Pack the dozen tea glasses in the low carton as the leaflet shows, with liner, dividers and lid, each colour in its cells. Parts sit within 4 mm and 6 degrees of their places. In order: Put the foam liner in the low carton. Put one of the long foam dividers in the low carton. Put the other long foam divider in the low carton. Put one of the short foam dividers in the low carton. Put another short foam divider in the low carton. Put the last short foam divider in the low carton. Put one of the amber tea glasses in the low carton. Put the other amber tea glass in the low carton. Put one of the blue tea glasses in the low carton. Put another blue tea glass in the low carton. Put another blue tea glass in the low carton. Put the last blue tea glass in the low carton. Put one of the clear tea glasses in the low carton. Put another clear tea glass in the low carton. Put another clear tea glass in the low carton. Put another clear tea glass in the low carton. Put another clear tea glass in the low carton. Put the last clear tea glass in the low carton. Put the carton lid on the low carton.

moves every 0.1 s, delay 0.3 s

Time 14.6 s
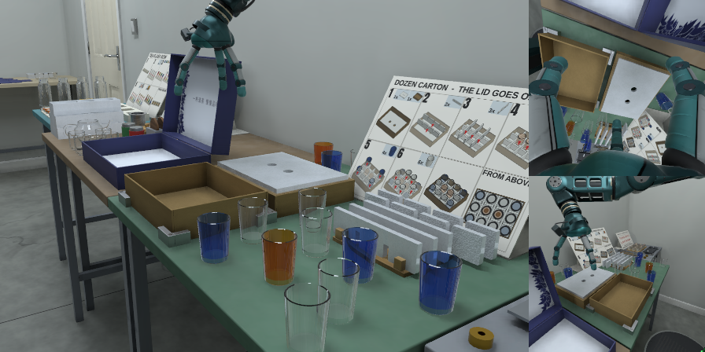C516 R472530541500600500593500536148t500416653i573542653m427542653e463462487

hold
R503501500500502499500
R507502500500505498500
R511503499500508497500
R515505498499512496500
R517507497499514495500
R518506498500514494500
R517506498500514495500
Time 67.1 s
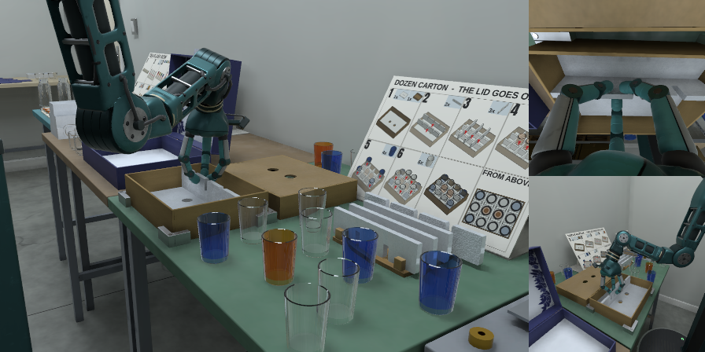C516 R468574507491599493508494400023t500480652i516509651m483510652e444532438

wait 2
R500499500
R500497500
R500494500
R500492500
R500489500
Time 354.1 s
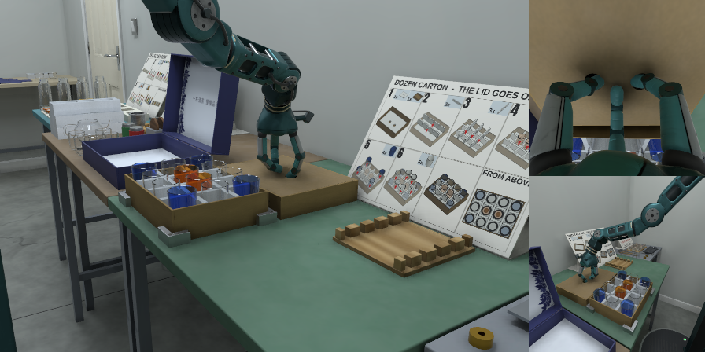C516 R508576524500600500508500400030t500469652i527516653m506496639e469492461

R500496500t500504501
R501495500t500504501i501501501
R501494500t500505500
R501493500t500504498i499499500
R501491500t500501498i496498499
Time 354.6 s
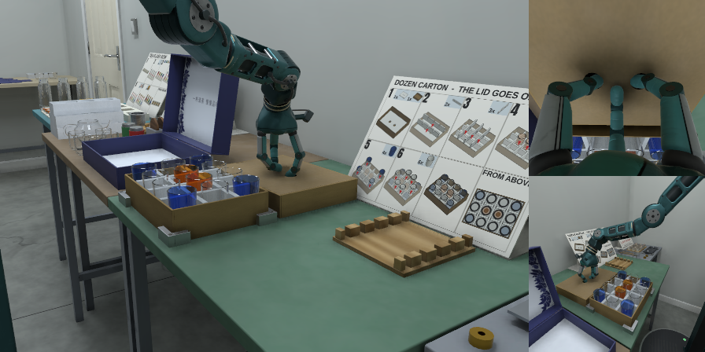C516 R508575524500600500508500400031t500469653i528516653m506496639e468493461

R500490500
R499490500
R499490500
R500490500
R500491500
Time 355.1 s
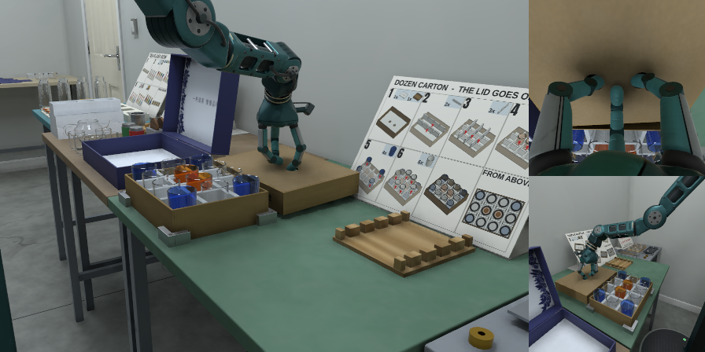C516 R508571524500600500508500400030t500470652i528516653m506496639e467494459

R500494500
R500496500
R500497500
hold
hold
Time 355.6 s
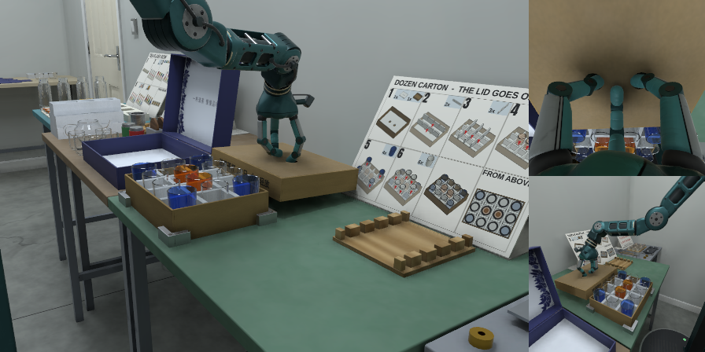C516 R508567524500600500508500400030t500469652i528516653m506496639e466495458

Rt500502500i497498499
Rt500504501i495497499
Rt500503501i494497498
Rt500505500
Rt500506498i494497498
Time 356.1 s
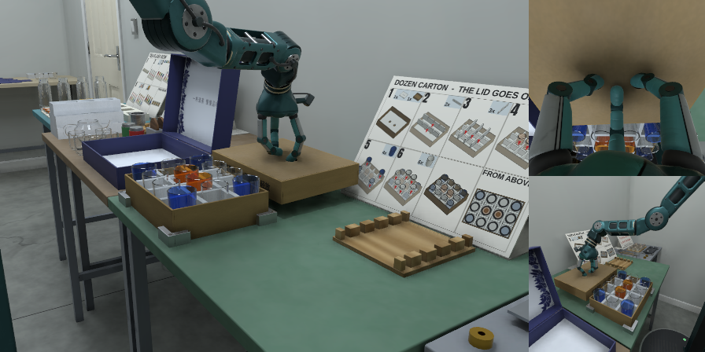C516 R508566524500600500508500400030t500469653i527516653m506496639e466495458

hold
hold
hold
hold
R500498500
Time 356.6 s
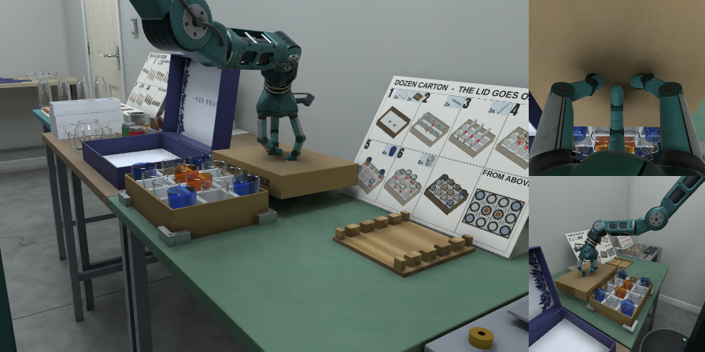C516 R508566524500600500508500400029t500470653i527516653m506496639e466495458

R500497500
R499495500501501500500
R499493499
R500491499
R500489500500500499500
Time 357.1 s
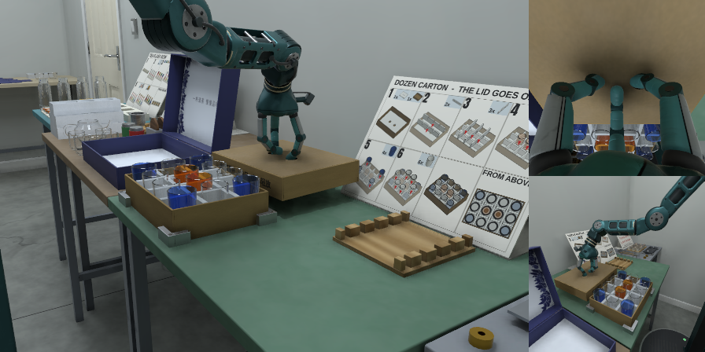C516 R508565524500600500507500400029t500470653i527516653m506496639e466495458

R500488500
R499487500501501500500
R499486500501501500500
R499486500501501499500
R499486500
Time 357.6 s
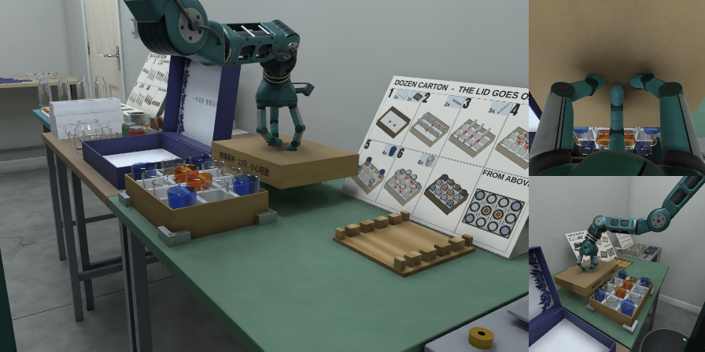C516 R508559524501600501506501400029t500470653i527516653m506496639e464497456

R500487499
R500489500500501500500
R500490500501501500500
R499491500
R499493499
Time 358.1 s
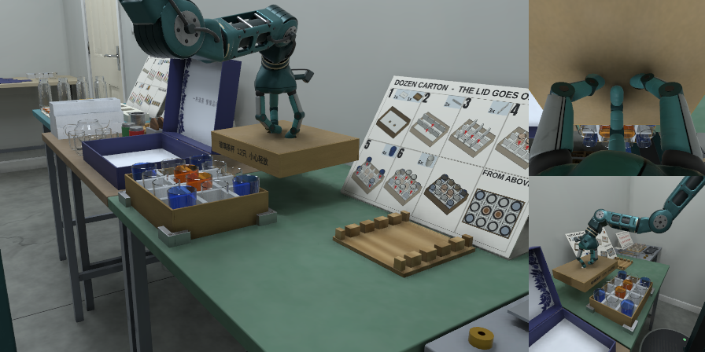C516 R508553524502600502505502400029t500470653i527516653m506496639e463498455

R500496500
R500498500
hold
hold
hold
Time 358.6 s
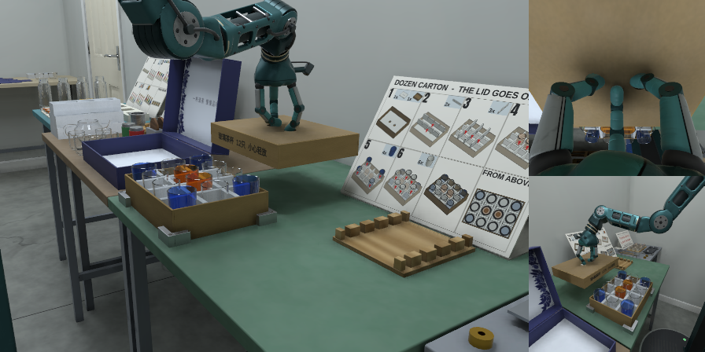C516 R507549524502600503505503400029t500470653i527516653m506496639e463498455

R499500499
R498500498
R497500497
R495500496
R492500495
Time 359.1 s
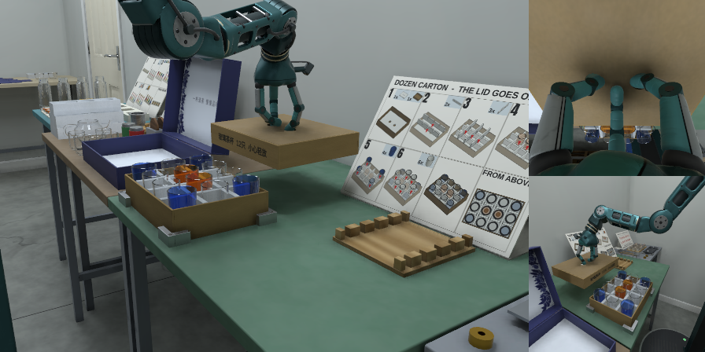C516 R507549523502600503505503400029t500470653i527516653m506496639e463498455

R489500494
R486500491
R484500490
R481500488
R480500487
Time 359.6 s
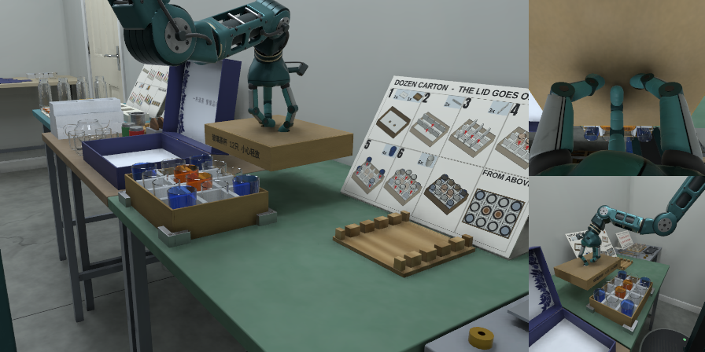C516 R502549520502600503505503400029t500470653i527516653m506496639e459501451

R478501485
R476501484499501501500
R474501483
R474500483
R474500483
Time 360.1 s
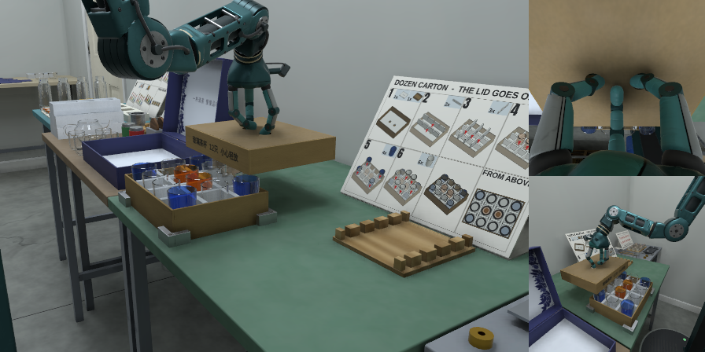C516 R491550513502600503504503400029t500470653i527516653m506496639e450506443

R475501483
R475501483
R474500484
R476500485499500501500
R479500486
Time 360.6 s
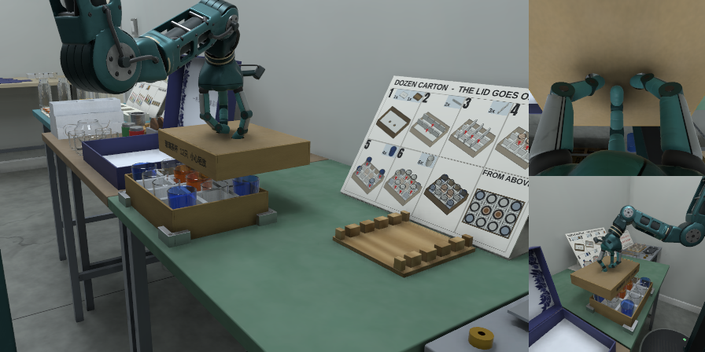C516 R477550503502600503504503400029t500470653i527516653m506496639e440509432

R482500488
R484501489
R486501491
R488501493
R491500495
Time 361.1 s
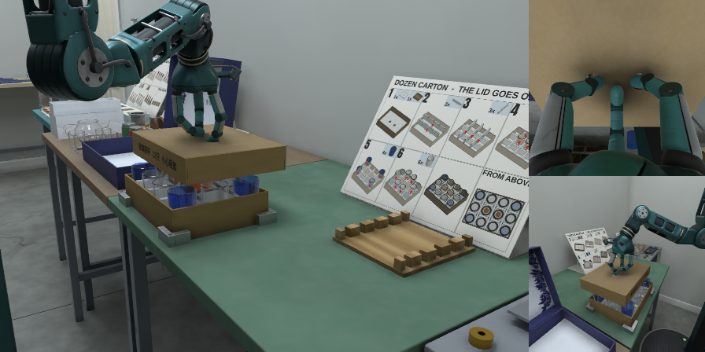C516 R466550497501600502504502400029t500470653i527516653m506496639e435510424

R493500496
R495500498
R497500499
hold
hold
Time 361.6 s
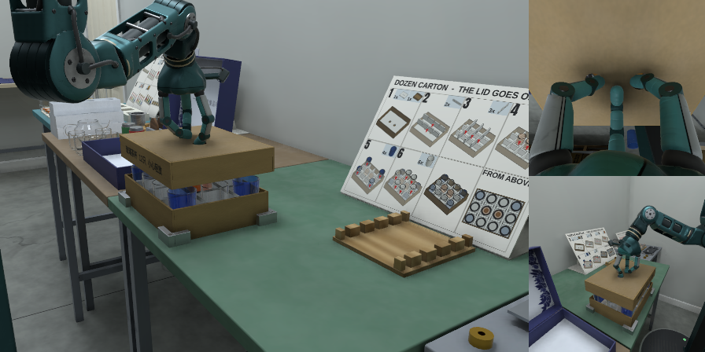C516 R461550494501600502504502400029t500470653i527516653m506496639e432510418

hold
R500501500
R500502500
R500504500
R500505500
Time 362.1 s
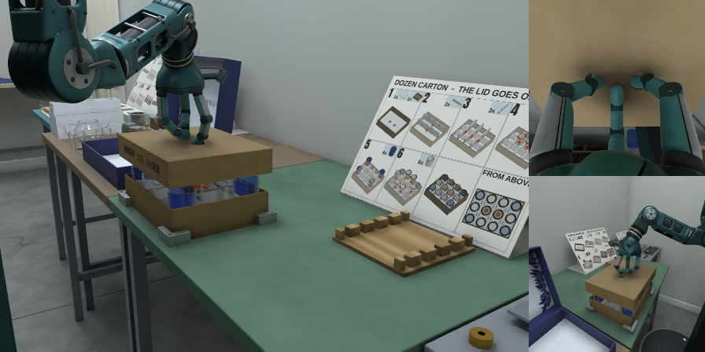C516 R460550493501600502504502400029t500470653i527516653m506496639e432510418

R500506500
R501506500
R501505500
R501505500
R500505499
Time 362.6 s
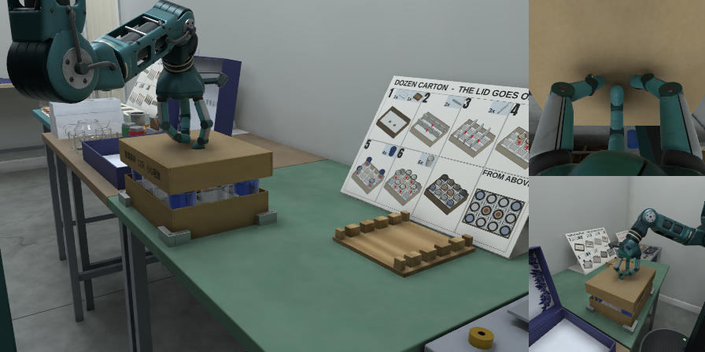C516 R461553494501600502504502400029t500470653i527516653m506496639e431510418

R500505500
R500505500
R499505500
R499505500
R500505500
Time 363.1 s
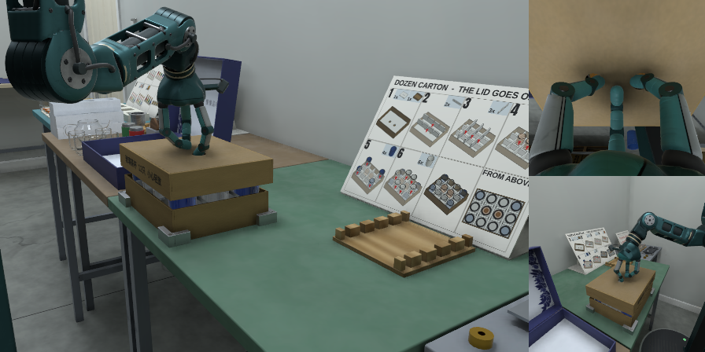C516 R461556494501600502504502400029t500470653i527516653m506496639e431510417

R501504500
R500504500
hold
R500501500
hold
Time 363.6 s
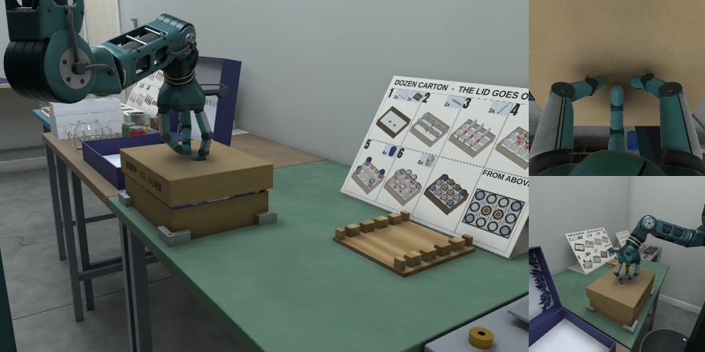C516 R461559493501600502504502400029t500470653i527516653m506496639e431510417

hold
hold
R500500500
R500501500
hold
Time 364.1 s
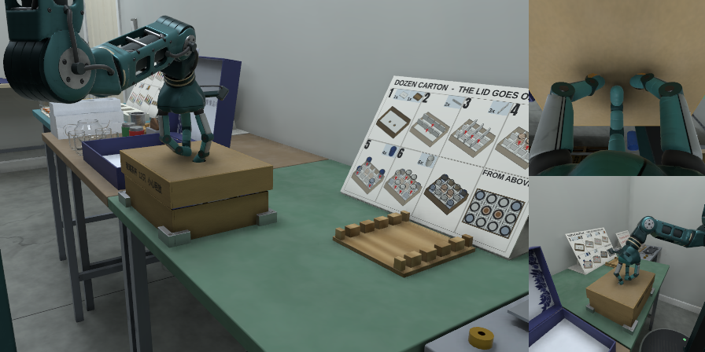C516 R461559493501600502504502400029t500470653i527516653m506496639e431510417

R499501500
R499502500
R500502500
R500502500
R500502500
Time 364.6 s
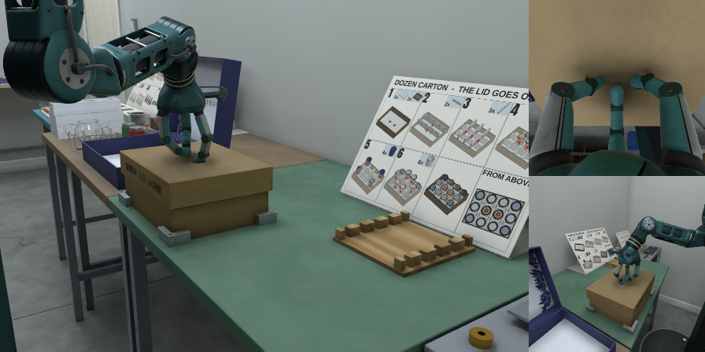C516 R460560493501600502504502400029t500470653i527516653m506496639e431510416

R500503499
R500503499
R500504500
R500504500
R500504500
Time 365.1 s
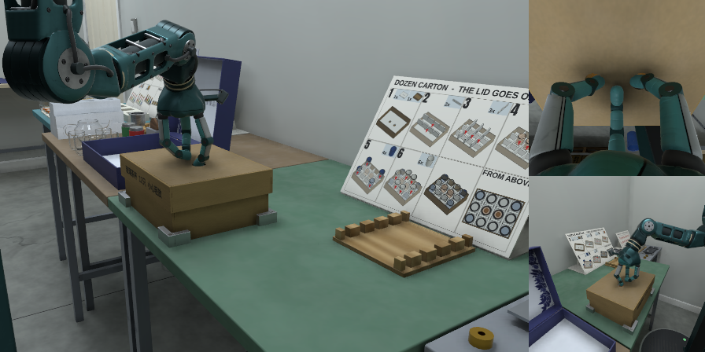C516 R460561493501600502504502400029t500470653i527516653m506496639e431510416

R500505500
R500505500
R500504500
R500504500
R500504500
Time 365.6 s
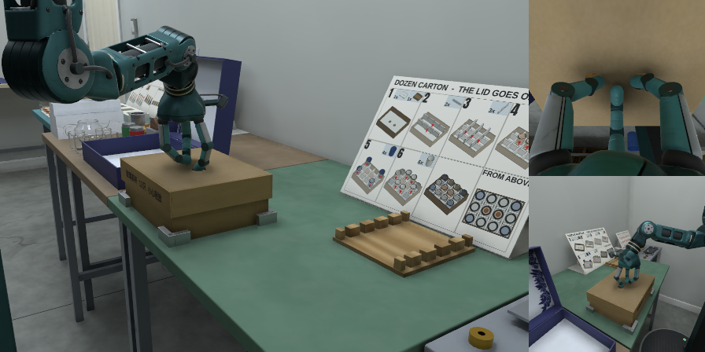C516 R460564493501600502504502400029t500470653i527516653m506496639e431510416

R500503500
R500502500
hold
hold
Rt500495500i502501500m497502503
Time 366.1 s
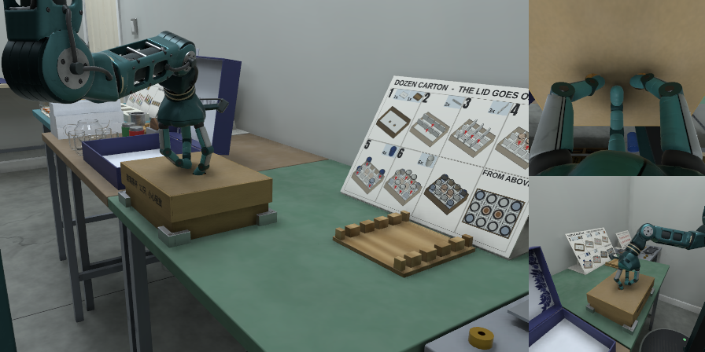C516 R460566493501600502504502400029t500470653i527516653m506496639e431510416

Rt500496499i504502500
R500501500t500496499
Rt500495500i502501500m499501502
Rt500497500
Rt500499500m499501502
hold
Rm498501502
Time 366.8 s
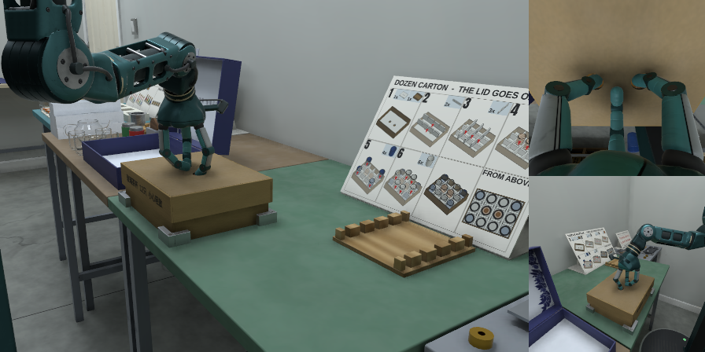C516 R460566493501600502504502400033t500464653i530517653m503498642e431510416

Rm498501502
hold
Rm497502503
hold
Rm496502503
hold
Rm495503503
R500502500
hold
R500502500m496502503
R500503500
hold
Rm497502503
R500500500
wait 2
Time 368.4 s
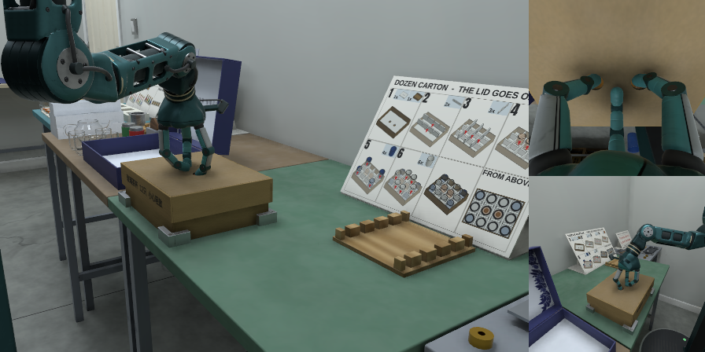C516 R460566493501600502504502400033t500464652i530517653m503499642e431510416

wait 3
R500500501
R500498501
R500496501
R501494501
R501492500
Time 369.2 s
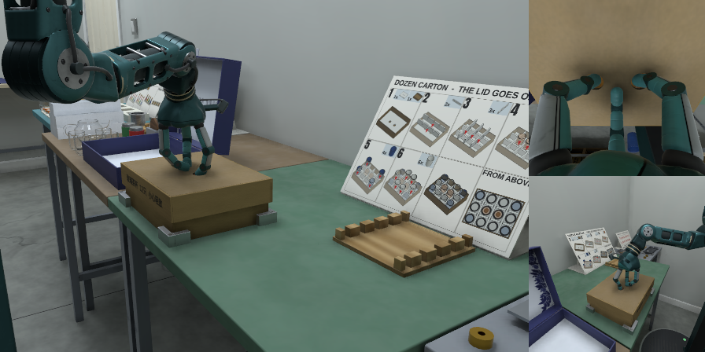C516 R460566494501600502504502400032t500464652i530517653m501499644e431510416

R501491500
R500490500t500501500
R500490500
R500490500
R500491500
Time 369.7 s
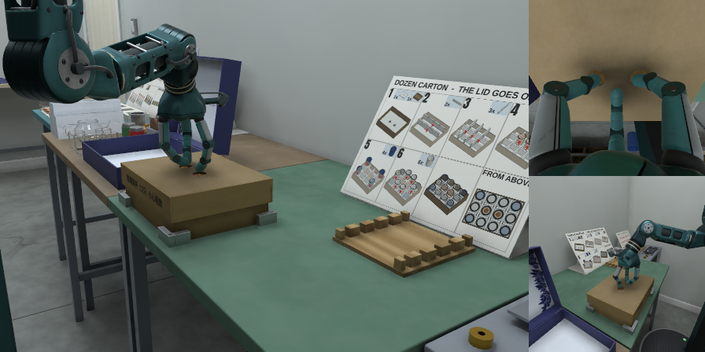C516 R461561494501600502504502400031t500465652i530517653m500500645e431510417

R500495500
hold
hold
R500495500m470517507
R500490499t500494500i505503500m469518507
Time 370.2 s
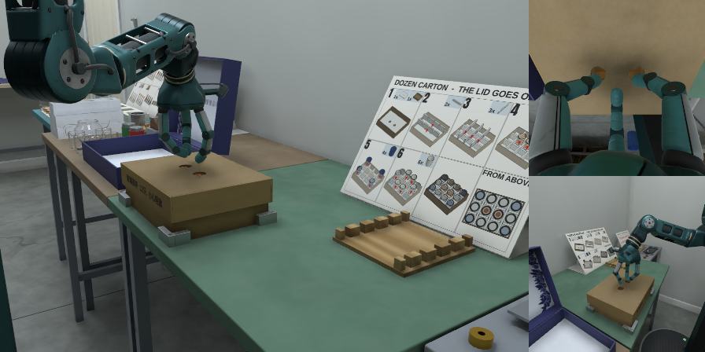C516 R461558494501600502504502400030t500465652i530517653m500500645e431510417

R501486499t500489500i510506500m466520505
R501484500t500484500i514508500m475514501
R500480501t500483500i515509500m479512500
R499478500t500482500i516509500m482510500
R499477500t500482500i516509500m483510500
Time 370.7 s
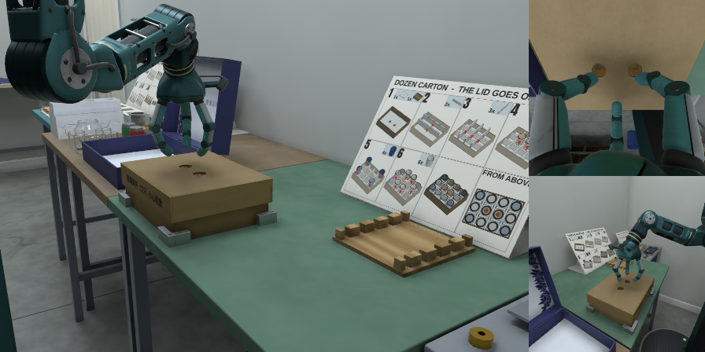C516 R461552493501600502504502400072t500455652i539522653m463521653e431510418

R500477501t500483500i516509500m484509500
R500478501t500487500i515508499m485508499
R500480501t500490500
R500482501t500493500
R499484500
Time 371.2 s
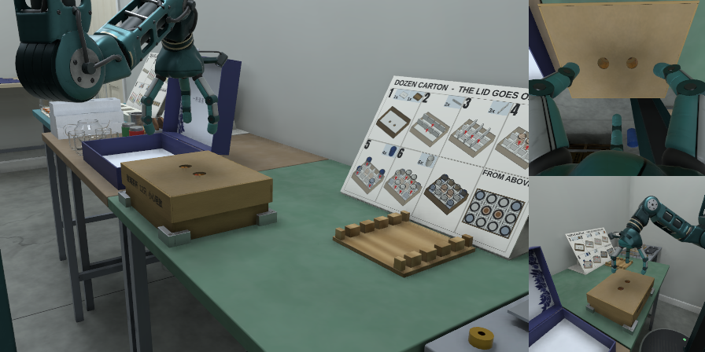C516 R461540494501600502504502400129t500427653i563536653m437536653e433510421

R499487500t500499500
R500490500t500501500
R500494500
R500496500
hold
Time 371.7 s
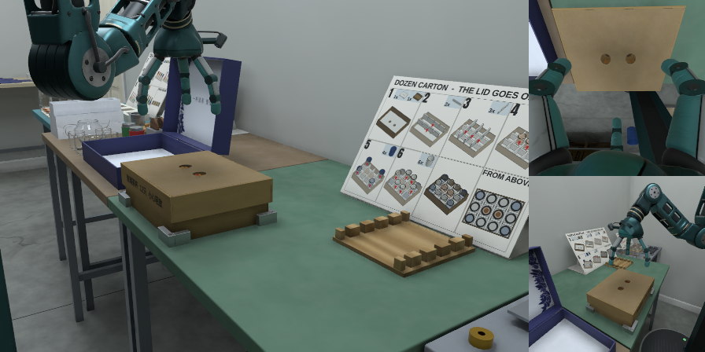C516 R460532494501600502504502400141t500421653i568539652m432539652e435510425

R500499500
hold
hold
hold
hold
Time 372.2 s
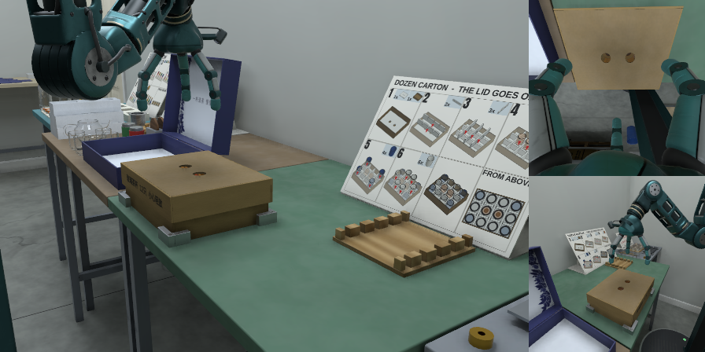C516 R460531494501600502504502400140t500422653i568539652m432539652e436510426

hold
hold
hold
hold
hold
